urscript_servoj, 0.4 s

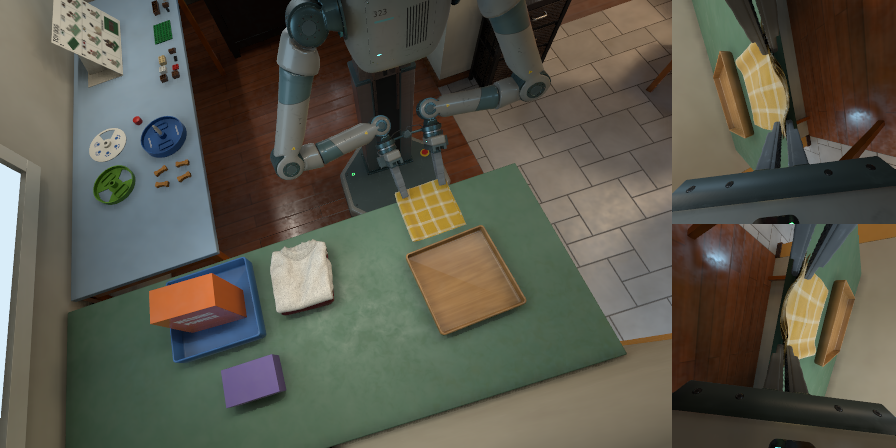R joints 24 30 -102 123 -35 -92 3, 371 -68 17, 78 10 -61, 61 8 79, 4. L joints 19 29 -97 123 -36 -94 1, 365 73 19, 78 -4 -62, -62 3 -78, 10. Torso joints 833. Base. Camera 949 -268 1244, -40 -5 -91, 24 96 -16
servoj([0.4140, 0.5251, -1.7796, 2.1488, -0.6073, -1.6076, 0.0444]) # right
rq_move(247) # right
servoj([0.3251, 0.5077, -1.6844, 2.1518, -0.6367, -1.6468, 0.0122]) # left
rq_move(235) # left
set_torso([0.833])
set_base([0.000, 0.000, 0.0000])

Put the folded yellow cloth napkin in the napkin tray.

servoj([0.4093, 0.5239, -1.7812, 2.1434, -0.6114, -1.6053, 0.0476]) # right
rq_move(241) # right
servoj([0.3212, 0.5074, -1.6852, 2.1435, -0.6394, -1.6411, 0.0170]) # left
rq_move(252) # left
set_base([0.000, 0.000, 0.0004])
